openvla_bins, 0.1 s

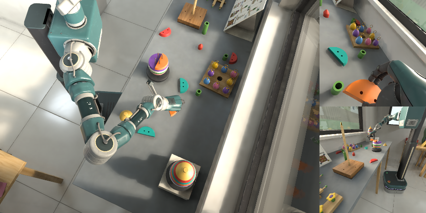R 66 -7 1253, 2 27 96, 96 -29 7, 44, tips 15 16 124, 24 75 126, 6 75 125, -10 43 56, -22 42 51. Base. Camera 2061, 4 -38 -93

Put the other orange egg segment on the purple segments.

126 122 125 129 123 115 76 128 128 128 128 128 128 128 128 128 128 128 128 128 128 128 128 128 128
